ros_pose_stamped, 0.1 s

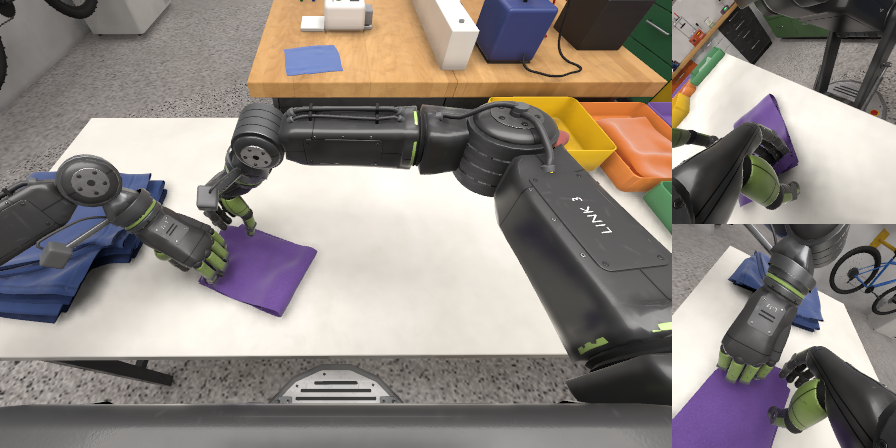R 396 189 68, -13 -6 -99, 37 92 -11, 43, tips 15 18 125, 21 75 125, 4 77 125, -13 76 122, -27 77 109. L 326 260 22, 3 11 -99, 28 95 11, 40, tips 15 -19 124, 21 -74 125, 4 -74 126, -13 -75 122, -27 -77 109. Base. Head 0 55. Camera 94 3 510, 57 0 -82, 0 -100 0
right_pose: {position: {x: 0.3964, y: 0.1886, z: 0.0677}, orientation: {x: -0.191, y: -0.979, z: 0.044, w: 0.060}}
right_gripper: {position: 0.0428}
right_thumb: {thumb_x: 0.0152, thumb_y: 0.0183, thumb_z: 0.1246}
right_index: {index_x: 0.0208, index_y: 0.0755, index_z: 0.1254}
right_middle: {middle_x: 0.0042, middle_y: 0.0767, middle_z: 0.1252}
right_ring: {ring_x: -0.0126, ring_y: 0.0755, ring_z: 0.1219}
right_little: {little_x: -0.0273, little_y: 0.0775, little_z: 0.1092}
left_pose: {position: {x: 0.3257, y: 0.2599, z: 0.0217}, orientation: {x: 0.143, y: 0.988, z: 0.055, w: 0.007}}
left_gripper: {position: 0.0398}
left_thumb: {thumb_x: 0.0149, thumb_y: -0.0192, thumb_z: 0.1244}
left_index: {index_x: 0.0210, index_y: -0.0739, index_z: 0.1254}
left_middle: {middle_x: 0.0040, middle_y: -0.0742, middle_z: 0.1255}
left_ring: {ring_x: -0.0126, ring_y: -0.0749, ring_z: 0.1215}
left_little: {little_x: -0.0270, little_y: -0.0767, little_z: 0.1092}
base: {forward: 0.0000, left: 0.0000, turn_left: 0.000}
head: {pan: -0.001, tilt: 0.961}

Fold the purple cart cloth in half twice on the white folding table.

right_pose: {position: {x: 0.3959, y: 0.1952, z: 0.0664}, orientation: {x: -0.179, y: -0.981, z: 0.044, w: 0.059}}
right_gripper: {position: 0.0366}
right_thumb: {thumb_x: 0.0152, thumb_y: 0.0235, thumb_z: 0.1241}
right_index: {index_x: 0.0208, index_y: 0.0718, index_z: 0.1254}
right_middle: {middle_x: 0.0042, middle_y: 0.0741, middle_z: 0.1252}
right_ring: {ring_x: -0.0122, ring_y: 0.0745, ring_z: 0.1219}
right_little: {little_x: -0.0272, little_y: 0.0777, little_z: 0.1093}
left_pose: {position: {x: 0.3256, y: 0.2599, z: 0.0208}, orientation: {x: 0.143, y: 0.988, z: 0.056, w: 0.007}}
left_gripper: {position: 0.0409}
left_thumb: {thumb_x: 0.0151, thumb_y: -0.0196, thumb_z: 0.1247}
left_index: {index_x: 0.0210, index_y: -0.0741, index_z: 0.1256}
left_middle: {middle_x: 0.0040, middle_y: -0.0752, middle_z: 0.1255}
left_little: {little_x: -0.0271, little_y: -0.0768, little_z: 0.1092}
base: {forward: -0.0001, left: 0.0000, turn_left: 0.000}
